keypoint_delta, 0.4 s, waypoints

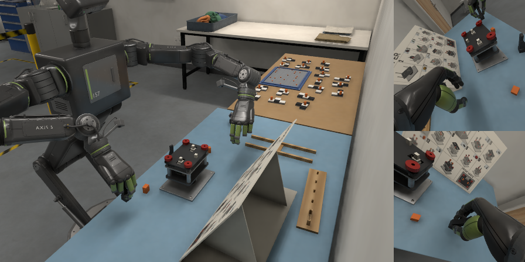R -223 590 673, 0 100 0, 81 0 -58, 10, tips 15 33 124, 23 58 125, 6 59 126, -10 41 57, -22 41 52. L 137 559 925, 0 100 0, 30 0 95, 29, tips 15 -25 124, 23 -69 125, 7 -70 126, -10 -40 66, -22 -39 60. Base. Camera 673, -1 50 87, 100 2 0

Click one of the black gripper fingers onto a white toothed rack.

R550440550508500494492500506t500509497i499496499m500493497r499500500l500500500 L498544502495500497505500503t500500500i500501500m500499500r500500499l500500500 B500500500
